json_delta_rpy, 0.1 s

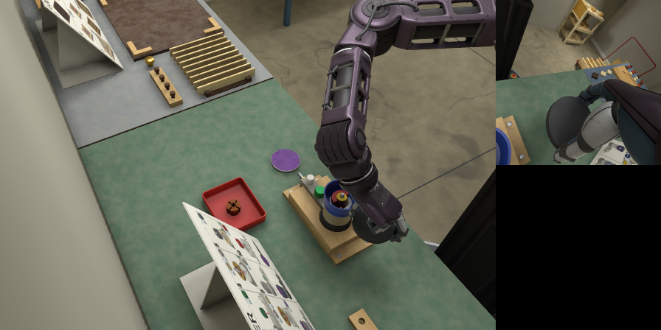R 467 -83 184, 1 0 -100, -46 89 -1, 71, tips 13 -3 105, 20 80 106, 5 80 105, -8 36 47, -18 35 43. Base. Camera 871 156 861, -31 -55 -78, -87 49 0

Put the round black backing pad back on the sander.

{"arm": {"position": {"x": -3.7, "y": -18.5, "z": 0.2}, "rotation": {"roll": -0.3, "pitch": 0.3, "yaw": 3.8}, "grip": 0.69}}
